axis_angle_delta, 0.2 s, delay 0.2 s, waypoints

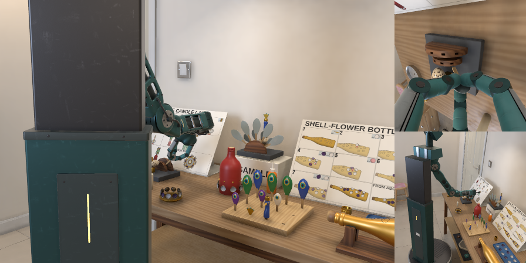R 567 -165 94, 34 41 -85, -87 -20 -45, 3, tips 0 -7 151, 7 4 151, -11 6 153. Base. Camera -835 -166 424, 99 -7 -16, -6 -100 2

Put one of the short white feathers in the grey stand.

position: 0.0 0.0 -0.2; rotation: -0.63 -0.63 -0.46 0.4; gripper: 0.0; thumb: -0.1 0.3 -0.2; index: -1.0 0.1 -0.4; middle: 1.9 -1.1 -1.2
base: 0.0 0.0 0.0
